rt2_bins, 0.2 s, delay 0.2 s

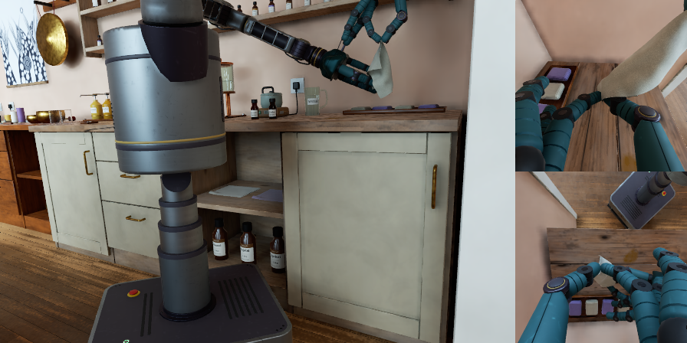R 791 23 1203, -18 -10 -98, -72 69 6, 0, tips 0 -16 233, 37 124 232, 0 10 234, -37 139 227. L 836 156 1041, 67 -58 -47, -66 -75 -1, 0, tips 0 17 233, 37 -125 232, 0 -8 235, -37 -124 232. Camera -14 -1203 992, 24 95 -20, 97 -25 -5

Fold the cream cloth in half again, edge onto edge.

0 132 117 121 131 123 129 254 128 128 128 128 128 128 128 128 128 128 128 128 140 130 143 132 134 121 255 128 128 128 128 128 128 128 128 128 128 128 128
